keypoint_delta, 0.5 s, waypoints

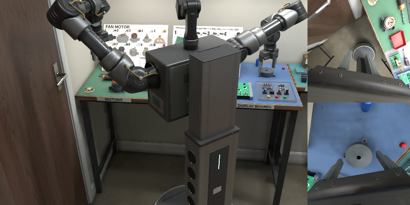R 640 919 1886, 0 100 0, 87 0 49, 100. L -299 660 1557, 0 100 0, 80 0 60, 39. Base. Camera 962, -2 51 86, 100 4 0

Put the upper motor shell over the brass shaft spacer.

R500520501500500500500499501 L500500500 B500500500
